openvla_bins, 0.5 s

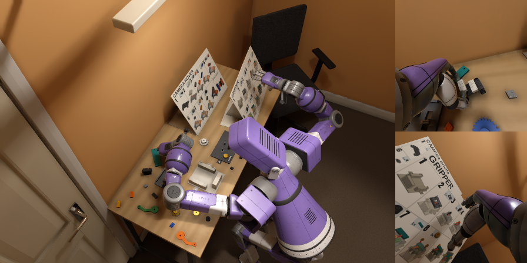R 348 -262 1719, -18 -5 98, -80 -58 -18, 96, tips 15 -12 123, 21 106 124, 4 106 125, -13 107 122. L -158 115 1714, 3 43 90, 100 7 -7, 16, tips 18 -25 107, 17 -67 108, 7 -45 63, -10 -43 56. Base. Camera 1495, -2 -58 -82

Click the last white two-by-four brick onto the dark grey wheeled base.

128 128 128 128 128 128 255 128 128 128 128 128 128 128 128 128 128 128 128 129 128 132 128 129 129 2 128 130 129 128 126 129 128 128 128 128 128 128 128 128 128
